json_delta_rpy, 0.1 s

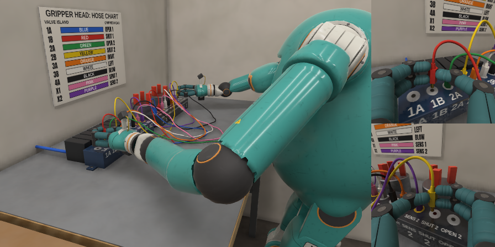R 594 -373 92, 93 38 -4, 38 -92 6, 7, tips 0 -13 129, 12 11 130, -12 11 130. L 594 206 92, 93 -37 -3, -37 -93 -2, 7, tips 0 12 129, 12 -12 131, -12 -12 130. Base. Camera 68 878 391, 34 -88 -32, -93 -36 -1

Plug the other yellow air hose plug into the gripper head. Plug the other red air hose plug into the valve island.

{"right": {"position": {"x": 0.5, "y": -1.0, "z": -1.1}, "grip": 0.00}, "left": {"grip": 0.00}}
